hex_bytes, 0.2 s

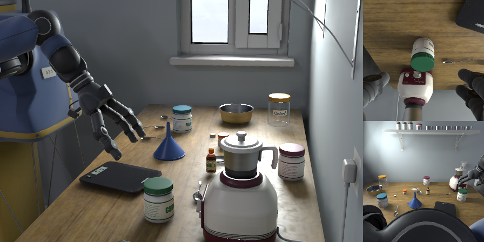R -154 412 1123, 56 81 -15, 26 0 97, 118, tips 0 -71 176, 15 69 178, -15 69 178. Base. Camera 618, -1 30 95, 100 2 0

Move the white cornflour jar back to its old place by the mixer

done
